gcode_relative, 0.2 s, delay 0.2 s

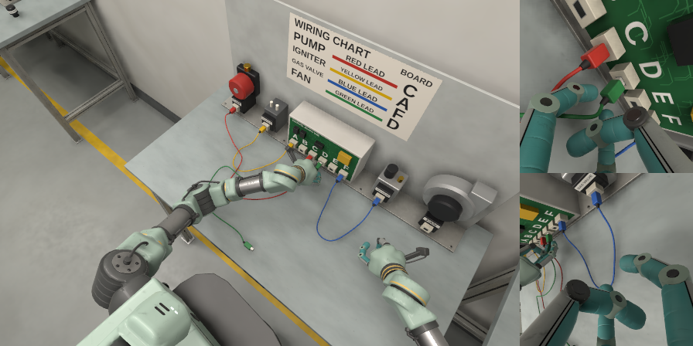R 586 -126 1007, 56 48 -67, -51 -43 -74, 35, tips 0 28 103, 22 12 147, -21 12 147. L 705 186 923, 74 4 -67, 67 6 74, 30, tips 0 -28 102, 17 -9 146, -19 -11 147. Base. Camera 155 -128 1896, 35 39 -85, 71 -71 -3

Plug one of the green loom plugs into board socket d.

T2 G91 G1 X0.0 Y0.0 Z0.0 A0.0 B0.0 C0.0 S14.4
T2 M100 (index) -12.7 6.5 -4.6
T2 M100 (middle) 11.8 7.0 -5.0
